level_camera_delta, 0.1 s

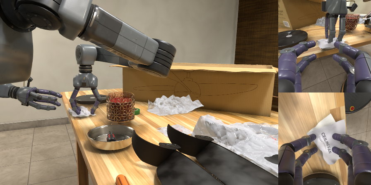R -252 278 1046, -4 100 0, -98 -4 -17, 44, tips 22 -32 176, 22 31 176, -22 31 175, -22 -31 176. L -405 246 1084, 97 23 2, 2 0 -100, 50, tips 22 35 176, 22 -34 176, -22 -34 176, -22 35 176. Camera 296, 0 18 98, 100 0 0

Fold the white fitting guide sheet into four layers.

R500503499500500500512t500492502i500504501m500507501r500497501 L500500500500500500501t500500500r500500500
